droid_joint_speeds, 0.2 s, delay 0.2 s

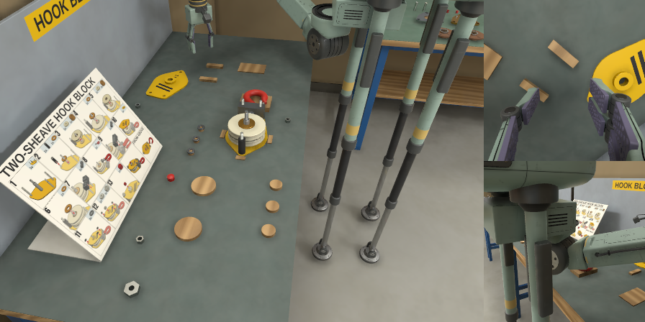R joints 58 104 -73 104 -72 102 -78, 687 -27 974, 0 0 -100, 78 62 0, 64. Torso joints 617. Base. Camera 305 1240 1603, 13 -72 -68, -98 -17 0

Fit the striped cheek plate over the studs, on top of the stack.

[0.00, -0.01, 0.00, -0.01, 0.00, 0.00, -0.01, 0.47, 0.000, 0.011, -0.034, 0.00]
